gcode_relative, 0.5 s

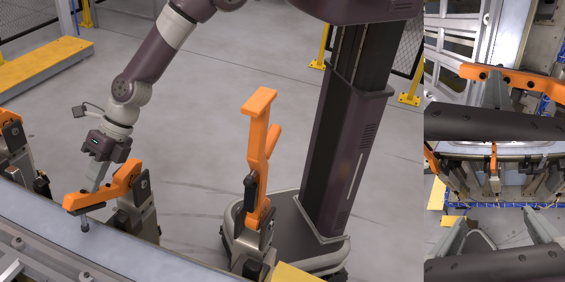R 364 -103 1121, 39 56 -73, 83 -56 1, 94. L 674 290 898, 50 24 -83, -59 -60 -53, 0. Camera 615 962 1507, -23 -76 -61, -96 28 2

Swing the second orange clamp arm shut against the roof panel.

T2 G91 G1 X1.9 Y2.6 Z-7.9
